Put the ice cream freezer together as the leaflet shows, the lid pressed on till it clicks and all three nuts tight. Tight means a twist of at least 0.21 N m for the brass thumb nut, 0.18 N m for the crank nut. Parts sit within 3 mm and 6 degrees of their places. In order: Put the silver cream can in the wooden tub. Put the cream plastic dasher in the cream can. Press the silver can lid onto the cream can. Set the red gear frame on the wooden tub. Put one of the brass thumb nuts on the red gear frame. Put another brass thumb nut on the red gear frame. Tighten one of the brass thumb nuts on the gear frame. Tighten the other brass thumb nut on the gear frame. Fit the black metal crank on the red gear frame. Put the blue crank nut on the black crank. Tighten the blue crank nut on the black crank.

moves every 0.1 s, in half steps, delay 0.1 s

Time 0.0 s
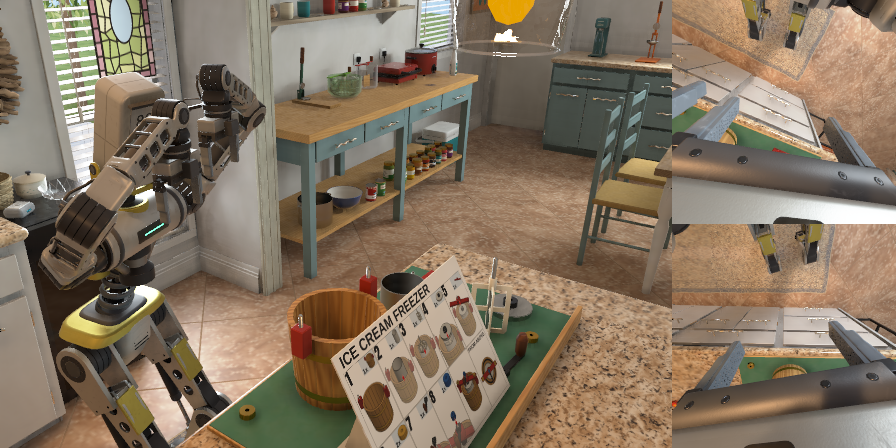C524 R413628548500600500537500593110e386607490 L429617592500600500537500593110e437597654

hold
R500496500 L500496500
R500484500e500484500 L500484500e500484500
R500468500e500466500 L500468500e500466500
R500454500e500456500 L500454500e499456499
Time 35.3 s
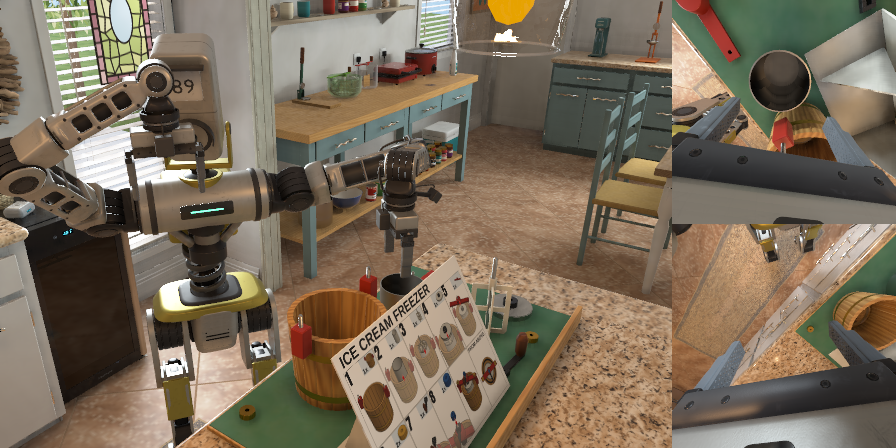C524 R419603511500600500595500532110e358583494 L532651528500600499520499402108e545612596

L515544514
L508534506
L504524502
L501512499
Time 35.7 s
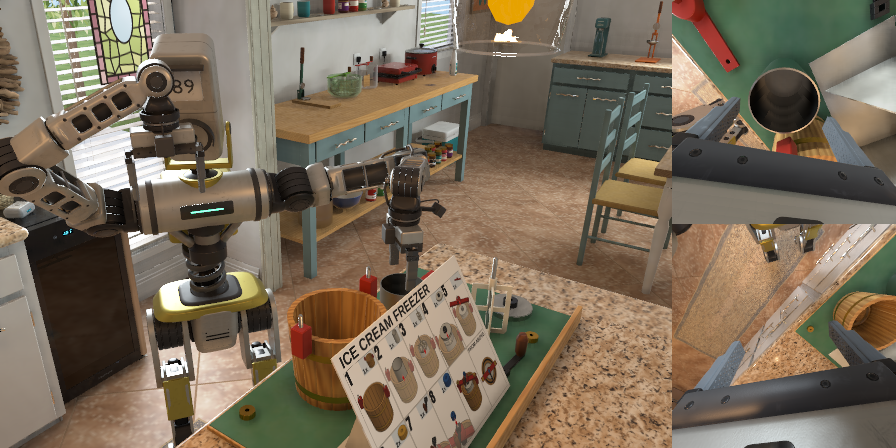C524 R419603511500600500595500532110e358583494 L534660530500600500520500402108e546619600

L500504500
hold
hold
L500508500
L501518501
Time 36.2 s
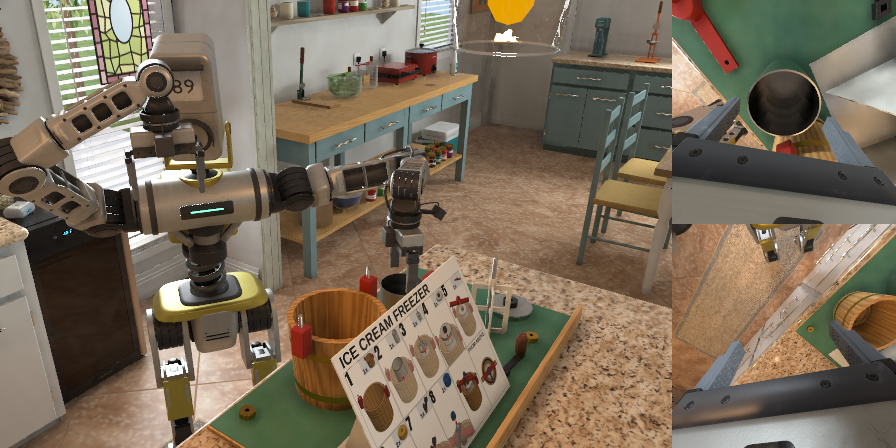C524 R419603511500600500595500532110e358583494 L535661530500600500520500402108e546620600

L501530501
L501538501
L499542501
L500540500
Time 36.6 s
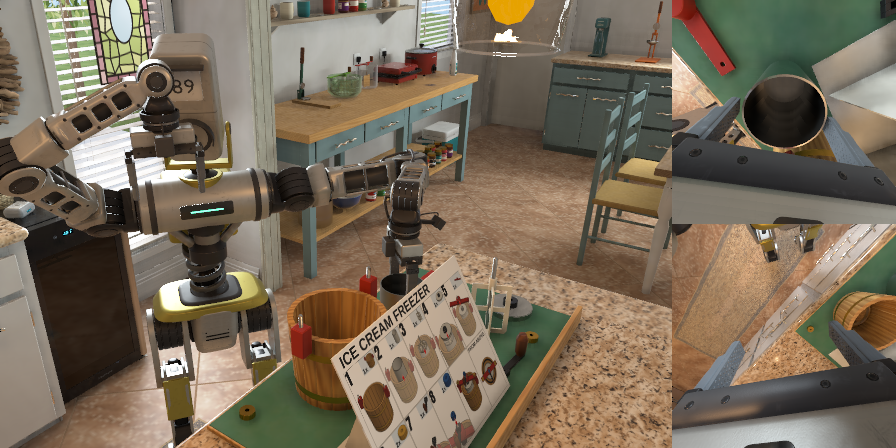C524 R419603511500600500595500532110e358583494 L535667530500600500520500402108e546622601

L500540500
L501540501
L501534501
L500528500
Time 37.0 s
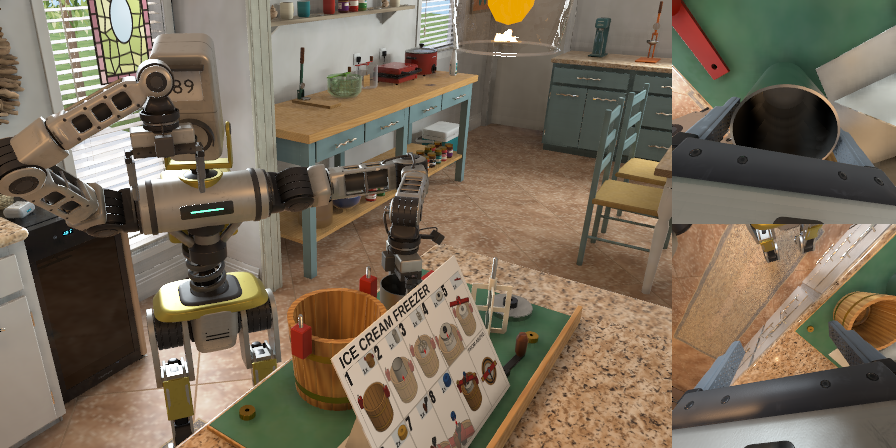C524 R419603511500600500595500532110e358583494 L535677531500600500520500402108e546624602

L500522500
L500514500
L500506500
hold
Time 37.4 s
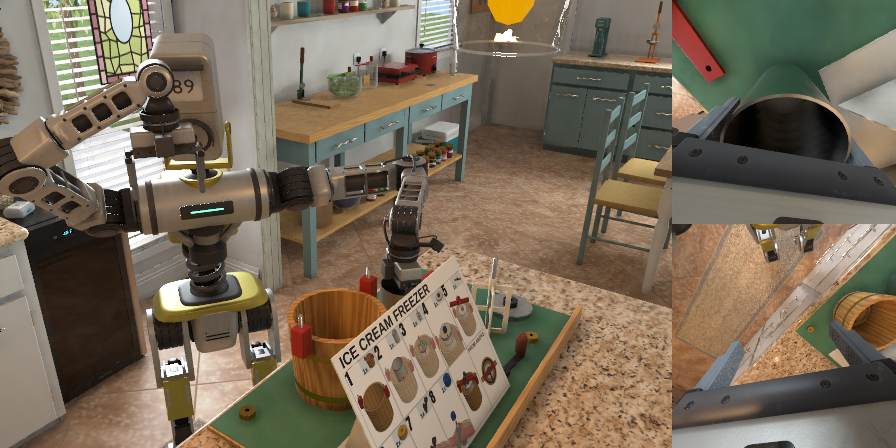C524 R419603511500600500595500532110e358583494 L535681531500600500520500402108e546625602

hold
L500500500500500500460
L500500500500500500460
L500500500500500500460
L500500500500500500490
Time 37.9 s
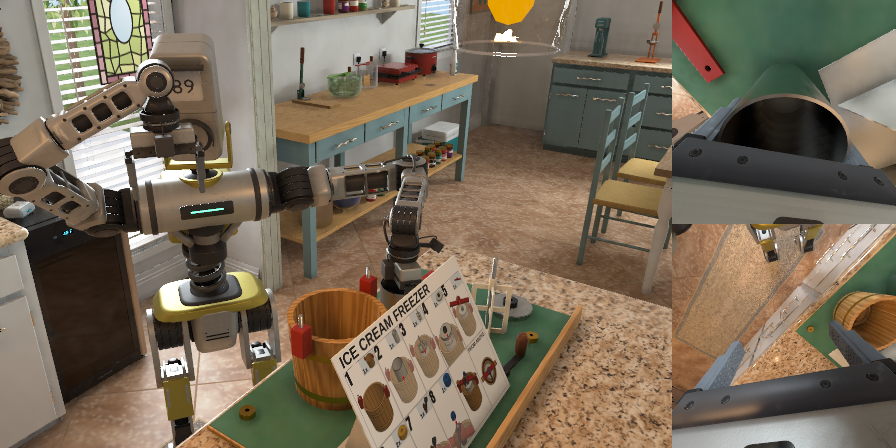C524 R419603511500600500595500532110e358583494 L535681531500600500520500402099e546625602

L500500500500500500490
L500500500500500500490
hold
L499496501
L500494500
L500488500
L500484500
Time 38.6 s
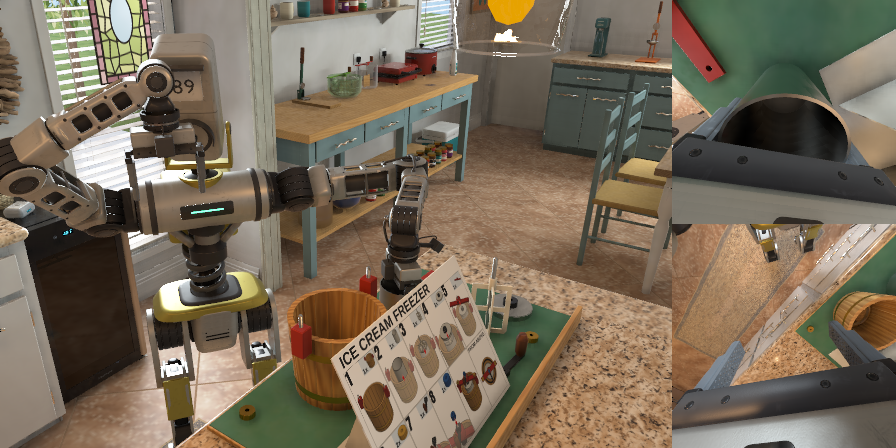C524 R419603511500600500595500532110e358583494 L535681531500600500520500402099e546625602

L500484500
L501482499
L501482499
L500482500
